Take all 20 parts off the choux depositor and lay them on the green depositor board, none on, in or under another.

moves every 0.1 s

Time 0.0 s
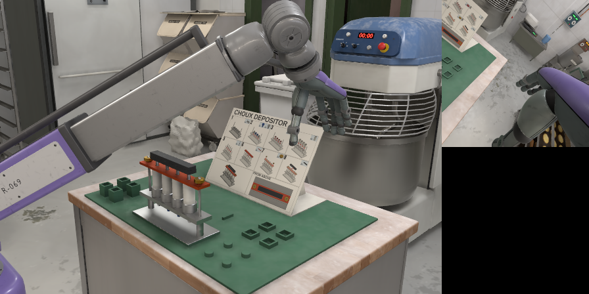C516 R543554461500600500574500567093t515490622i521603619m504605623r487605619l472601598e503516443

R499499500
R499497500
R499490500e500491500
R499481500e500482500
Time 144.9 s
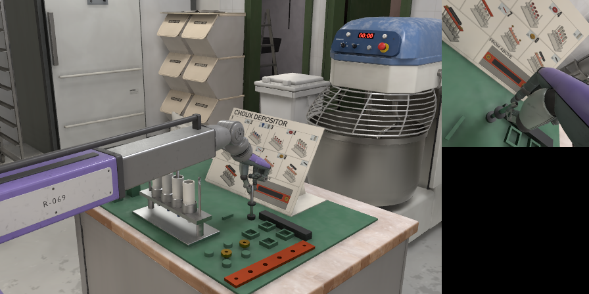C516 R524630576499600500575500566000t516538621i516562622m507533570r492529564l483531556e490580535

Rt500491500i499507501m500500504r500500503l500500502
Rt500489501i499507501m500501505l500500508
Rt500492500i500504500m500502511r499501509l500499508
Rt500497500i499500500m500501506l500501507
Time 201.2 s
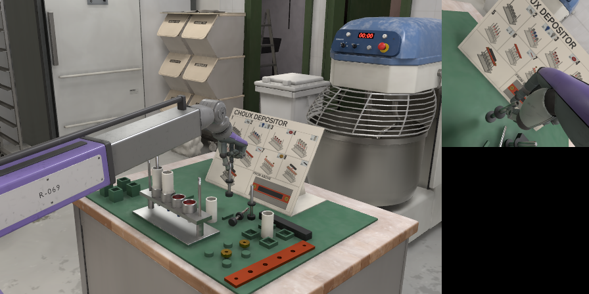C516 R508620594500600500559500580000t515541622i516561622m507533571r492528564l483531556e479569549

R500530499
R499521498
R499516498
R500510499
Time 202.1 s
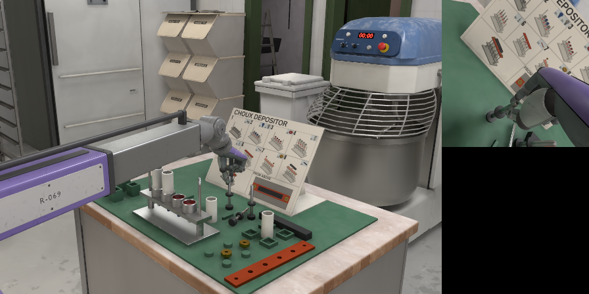C516 R507630594500600500560500580000t516540622i517561622m507533571r492528564l483531556e479580549

Rr499500500
Rt500499500r500500499
Ri500501500r500500499
Rt500499499
R500499498t500496499i500504500
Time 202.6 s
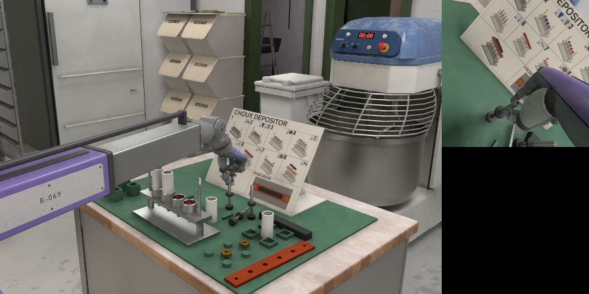C516 R507630594500600500560500580000t515539622i516563622m507533570r492528565l483531556e479580549

hold
Ri500502500
Rt500496501i499503501m500501508r500500504l500500506
Rt500493501i499503501m500501506r500502509l500499508
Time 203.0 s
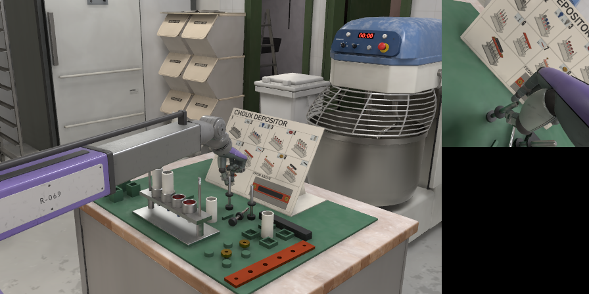C516 R507630594500600500560500580000t515534622i516567623m507533572r492528566l483531558e479580548

Rm499502511l500500506
R500494499t500496500r500501505l500501508
R500487499i500499500m500502505r499501503
R497476499m500501503r499501503l500501506
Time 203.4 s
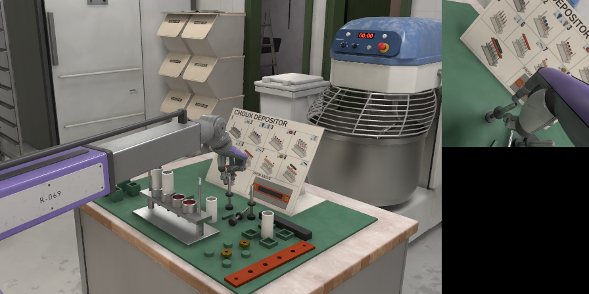C516 R508628594500600500560500580008t515529622i516569623m506535583r492530575l482531567e479578549

R491467498i500498500m500501503r500501503l500501502
R482461498m500501504l500501502
R472460498l500501502
R464461498
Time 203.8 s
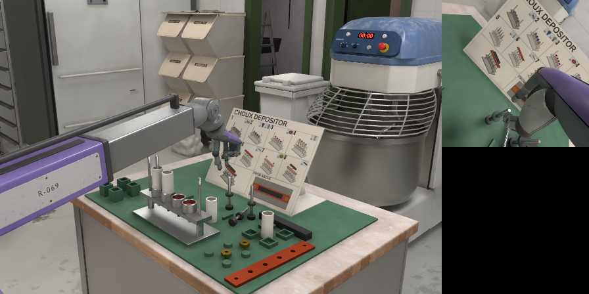C516 R501615594501600500560500580008t515529622i516567623m506536587r492531578l482532570e473567548

R459462498
R457465496500501501500
R454469493500503501500
R452476489500505501500
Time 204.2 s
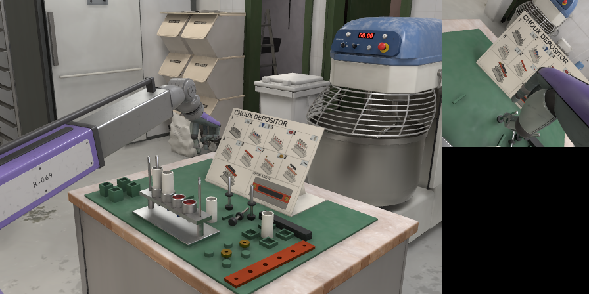C516 R484601593500600500561500579008t515529622i516567623m506536587r492531578l482532570e458555547

R450483485500506500500
R449489482500508500500
R450494480499510500500
R455499481499509501500
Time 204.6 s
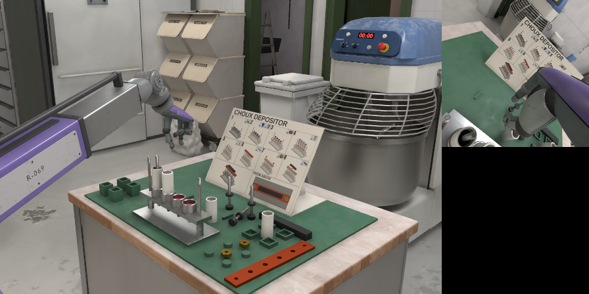C516 R464597587500600501569499572008t515529622i516567623m506536587r492531578l482532570e438552541

R463501484499507501500
R473505488500505500500
R482510492500503500500
R491510494
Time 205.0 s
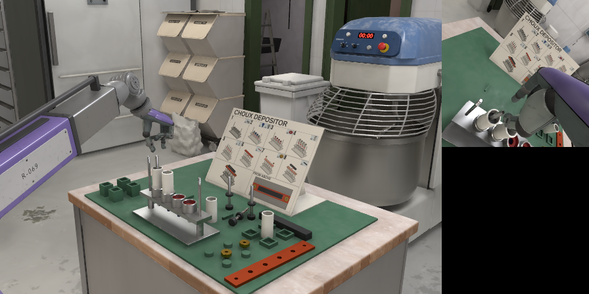C516 R452599583500600500575499566008t515529622i516567623m506536587r492531578l482532570e426554538

R496506496
hold
hold
hold
R501504499
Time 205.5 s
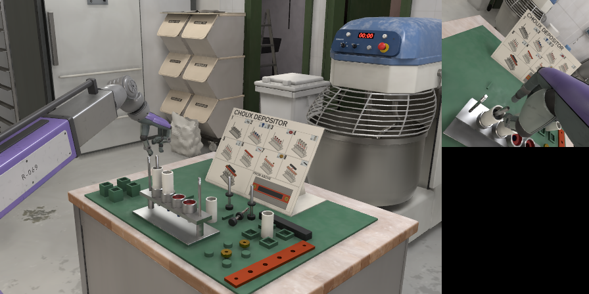C516 R451601582500600500575500566008t515529622i516567623m506536587r492531578l482532570e425555537

R501509499
R500512499
R500512499t500502500i500497500
R500511499t500505500i500494499
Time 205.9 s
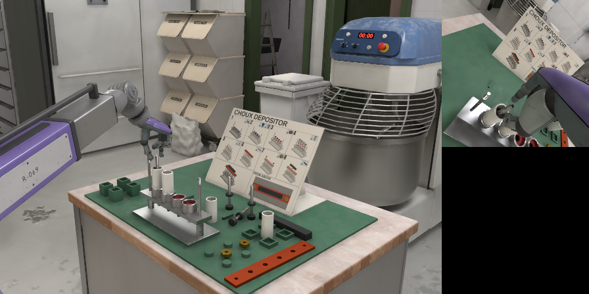C516 R451605582500600500575500566007t515529622i516566623m506536587r492531578l482532570e425559537

R501509499t500505500
R500505499t500505500
Rt500505500i500501500
Rt500504500
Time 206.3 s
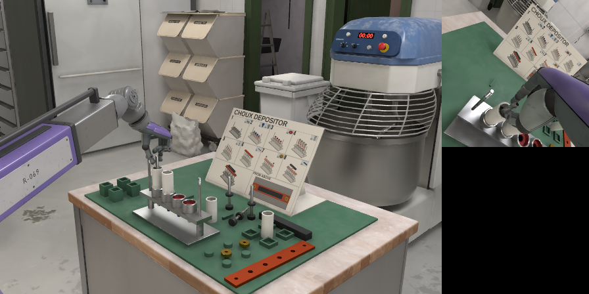C516 R451608582500600500575500566000t515535622i516562622m506536587r492531578l482532570e425561537

Rt500505500
Rt500505500i500502501
Rt500505500
Rt499505500i499506501
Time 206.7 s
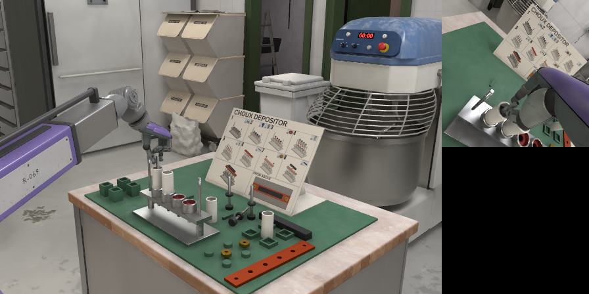C516 R451608582500600500575500566000t516539623i516564623m506536587r492531578l482532570e425561537

Rt500506498i500498500m500500499r500500499l501500500
Rt500503499i500498500
Rt500504499i501495499
Rt499501499i500495499l500500501
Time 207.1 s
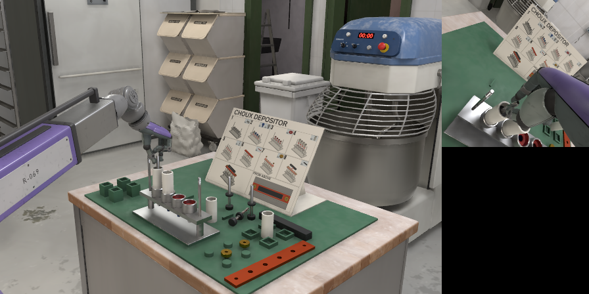C516 R451608582500600500575500566000t516540623i516564623m506537587r492531578l482532570e425561537

Ri500501500
Rt500507497i500498500m500499498l500500499
Rt501512495i501493499m500498496r500499496l501499497
Rt501512495i502490498m500498496l502499496
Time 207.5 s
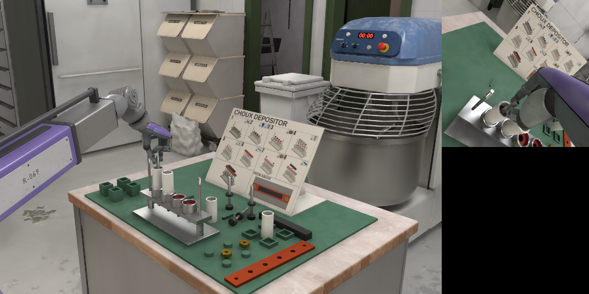C516 R451608582500600500575500566000t516541622i516563622m506537586r492531577l482532569e425561537

Rt501512496i502489498m500498496r500499496l502499496
Rm500498496r500499496l502500496
R501495498m500498496r500499496l501499496
R501489498t501513495m500498496r500499496l501499496
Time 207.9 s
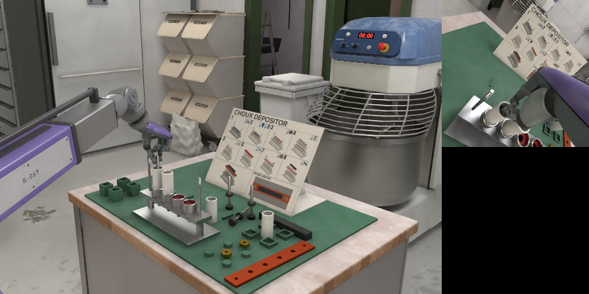C516 R451608582500600500575500566000t516541622i517561622m506536584r492530572l484531563e425561537

R500482499m501498496r500499496l501499496
R500475499m501498496r500499496
R500468499m501499496r500499496
R500462498m500499496r500499496l500501499
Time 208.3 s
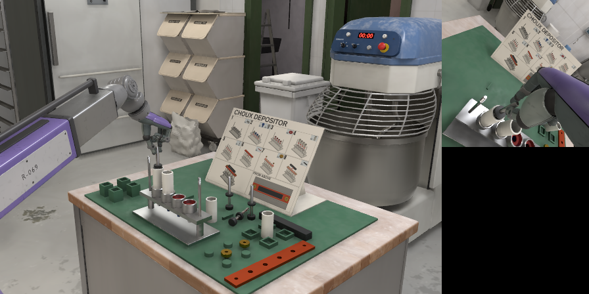C516 R452599582500600500575500566000t516541622i517561622m507535582r492529568l484530559e425553537

R500461499
R501463499m500499496r499500497l500501499
R504470500m500499496r499500497l500501499
R510480503500499500500
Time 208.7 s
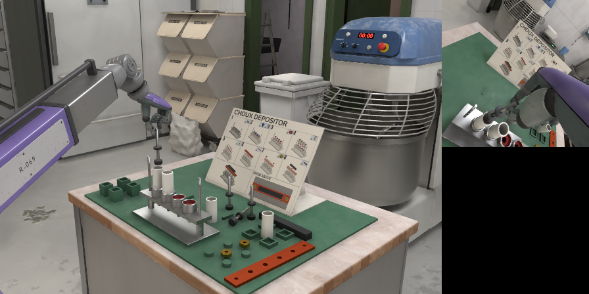C516 R452585583500600500575500566000t516541622i517561622m506535578r492528565l483531557e426542538

R519492507500498500500m500499496r500501498
R529502512500496500500
R539508515500495500500m501499496r500501498
R546511518500494500500m501499496
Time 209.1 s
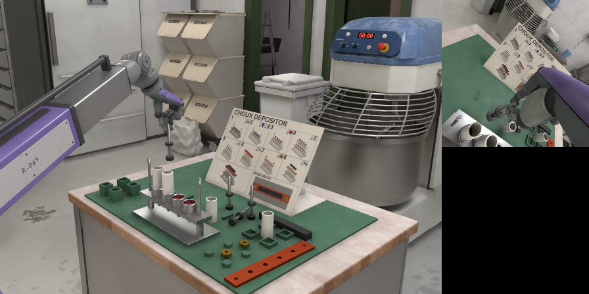C516 R462585587500600499572501570000t516541622i517561622m507534575r492529564l483531557e436541543

R550512520501494500500
R551513521501494500500m500499497
R550517520501494500500
R548520519501494499500
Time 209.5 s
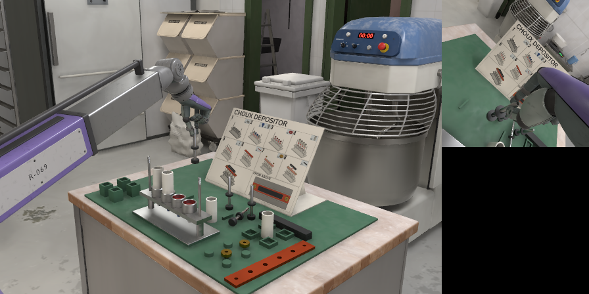C516 R482591596499600499565501576000t515541622i517561622m507533571r492529564l483531557e456545550

R543527517501494499500
R536532514501495500500
R526540509501497500500t502514495
R516545505501498499500
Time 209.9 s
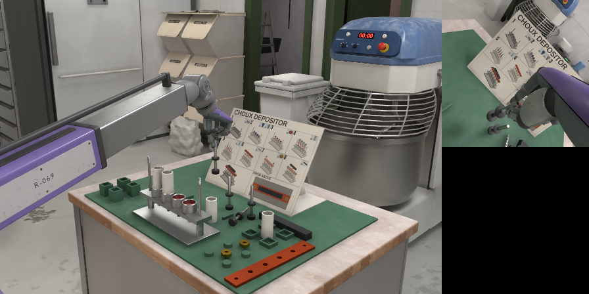C516 R497604602499600499560501580000t515541622i517561622m507533571r492529564l483531556e471556556

R507548501
R502548499
R500541498
R499530498
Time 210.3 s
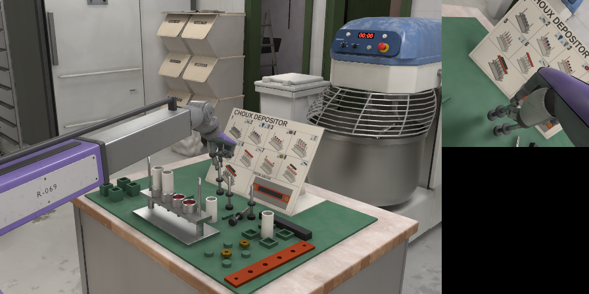C516 R499623602500600500559500580000t515541623i517561622m507533571r492529564l483531556e472573556

R499520499
R499515499
R500510499
hold
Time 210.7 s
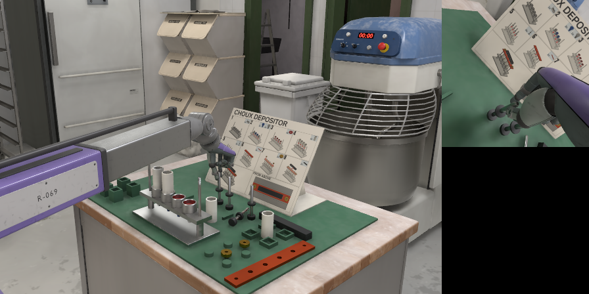C516 R499630602500600500559500580000t515541623i517561622m507533571r492529564l483531556e472579556

hold
hold
Rt501507497i500496499r500500499
Rt500499500i501500500m500500501r500500501l501500500
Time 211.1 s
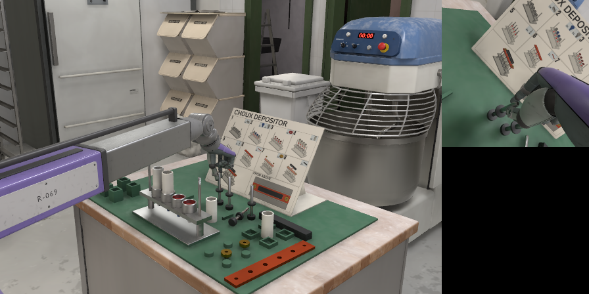C516 R499630602500600500559500580000t515541623i516562622m507533571r492529564l483531556e472580556

Ri500501500m500500501r499500500l499500500
Rm500500499r500500499l499500500
Rt500499500i499501500m500500499r500500499l501500500
R500499498l501500500
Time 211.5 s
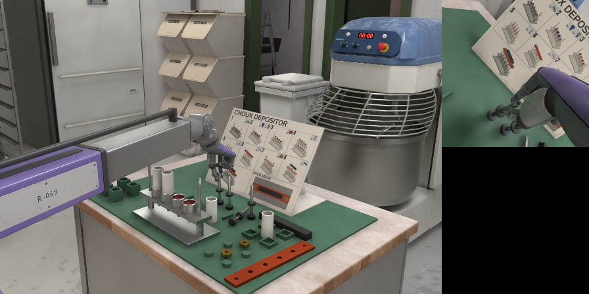C516 R499630602500600500559500580000t515539623i516563622m507533571r492529564l483531556e472580556

Rt500495500i499505501m500500501r500500501l501500501
Rt500489499i499508500m500502504r500501507l500499505
Rm500501509r500501506l500500509
Rm500501506l500500506
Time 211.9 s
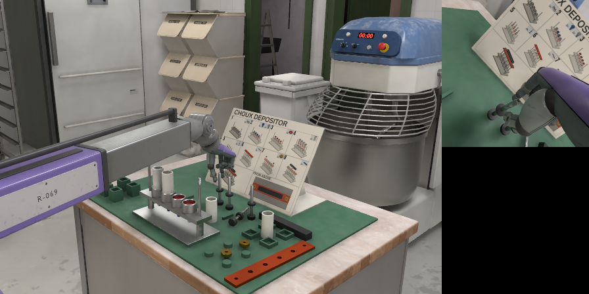C516 R499630602500600500559500580008t515530622i515571623m507534577r492530570l483531563e472580556

Ri500501500m499500508r499501503l500501505
Ri500498500m499501506r499501503
Rm500501506r499501503
Ri500497500m500501503r500501503l500501502
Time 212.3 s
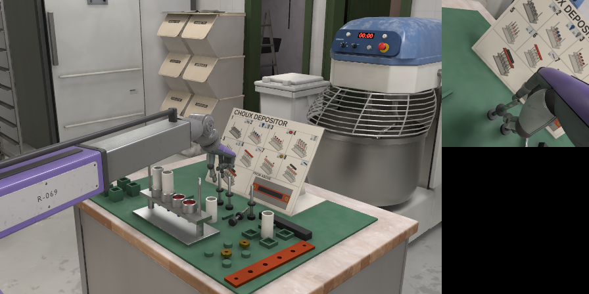C516 R499630602500600500559500580009t515528622i515570623m506535584r491531574l482531565e472580556

R500496499m500501502r500501503l500501502
R500491499i500498500l500501502
R500484499m500501501r500500502l500501504
R500478498
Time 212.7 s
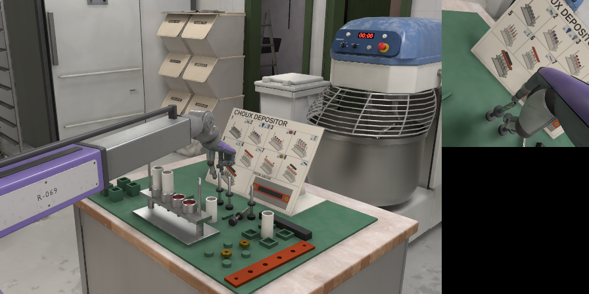C516 R499628602500600500559500580008t515528622i515567623m506536586r491532577l482532568e472578556

R500476498l500500502
R500480498l500500501
R500486499
hold
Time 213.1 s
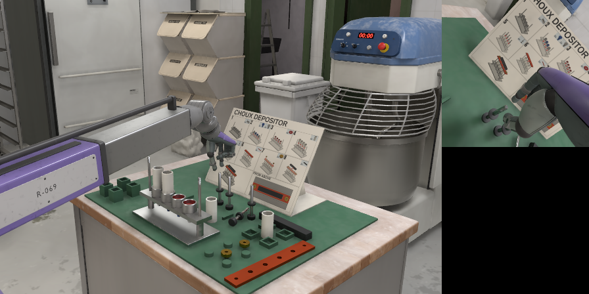C516 R499620602500600500559500580008t515528622i515567623m506537586r491532578l482532570e472571556

hold
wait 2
Rt500496501i500506500m500502504
Rt499484503i502518501m499512519
Rt500472502i503529498m498533533
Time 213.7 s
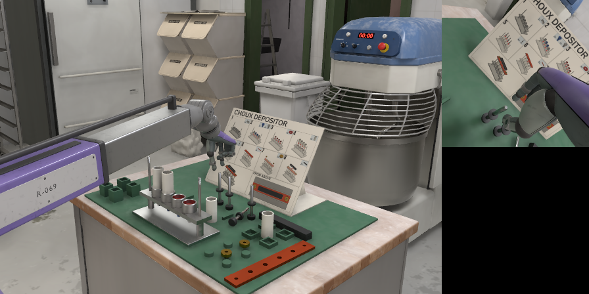C516 R499620602500600500559500580019t515523623i516574623m505540594r491532578l482532570e472571556

Rt500468499i506528496m500552530
Rt500477497i505519496m501547517
Ri505509497m501534503
Rm501519499
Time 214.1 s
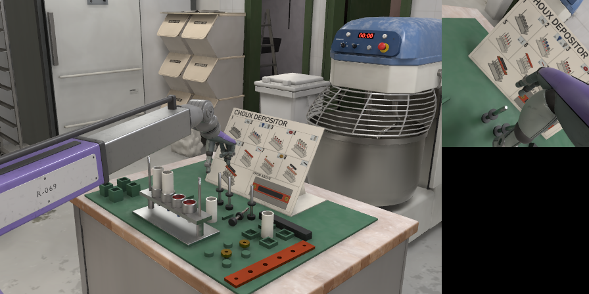C516 R499620602500600500559500580092t515492622i522603619m506595624r491532578l482532570e472571556

hold
R499498498t500502500i501498501m500498500
R495493495t500506500i500495501m500491500
R490487491t501509500i500492502m500488500
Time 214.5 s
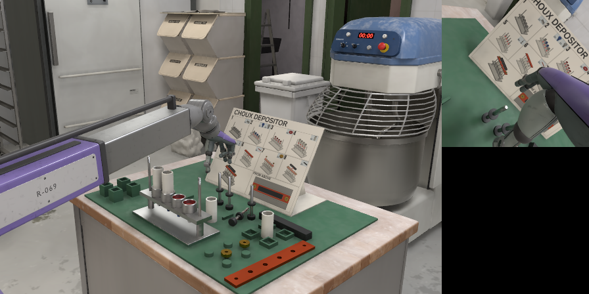C516 R498619602500600500559500580092t515493622i524601620m506599623r491532578l482532570e471570556

R483478484t500510500i500492502m500489500
R477472479t500511500i500493502m500489500
R471470473500502501500t500511500i500492502m500489500
R465474470500504501500t500510500i500491501m500495500
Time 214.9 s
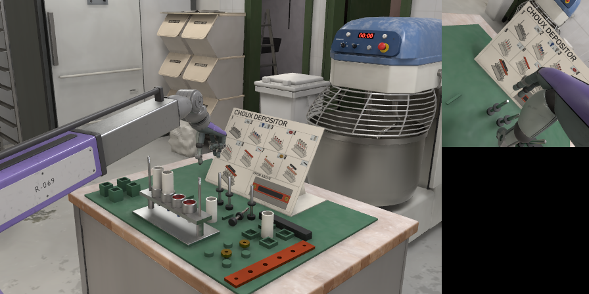C516 R490610595500600500560500580067t515506622i524591622m506585623r491532578l482532570e463562549

R460482467499506500500t500508500i500492501m500495500
R458490467499508500500t500506500i500495500m500496500
R458496467499510500500t500504500i500496500
R459499468500510500500t500499500
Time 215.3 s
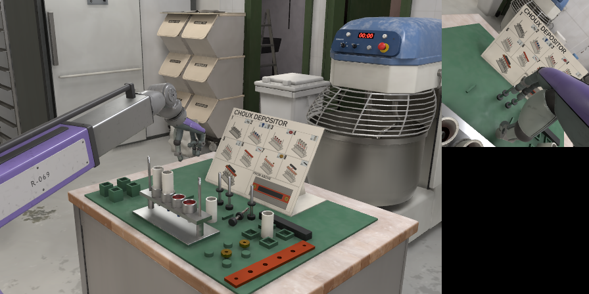C516 R474605583500600500568500573051t515515622i524583623m506579623r491532578l482532570e446559537

R465503472500508500500t500499500i500497500
R472506478500506501500t500498500i500501500m500499500
R481511484499504501500t500504499i500498500m500497499r500499498l501500499
R488513489t500501500i500500499m500501500r500499500l500500501
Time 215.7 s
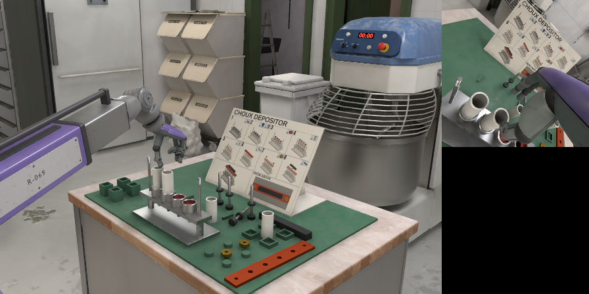C516 R462608574500600501574500567050t515515622i524581623m506578623r492531578l482532570e434561530

R495509494t500501500i500501500m500501500l500500501
Rt500505500i500499500m500498500r500500499l501500500
Rt500499500i500498500m501500500r500500499l500500501
Rt500503500i500495500m500498500l501500500
